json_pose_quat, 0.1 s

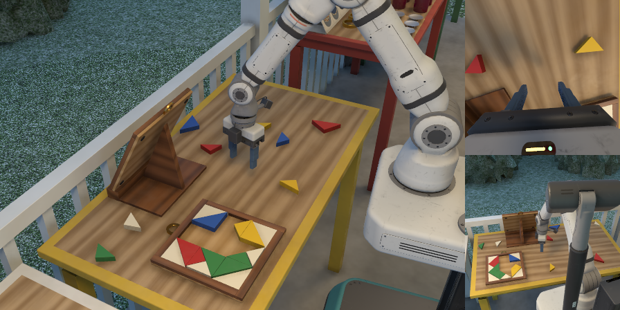R 529 47 82, 0 1 -100, -93 37 0, 64. Base. Camera 142 1140 960, 29 -75 -60, -94 -35 -1
{"arm": {"position": [0.529, 0.047, 0.082], "rotation": [0.002, -0.560, 0.829, 0.003], "gripper": 0.064}, "base": [0.000, 0.000, 0.000]}

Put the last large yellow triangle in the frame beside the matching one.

{"arm": {"position": [0.537, 0.002, 0.080], "rotation": [0.001, -0.497, 0.868, 0.001]}}
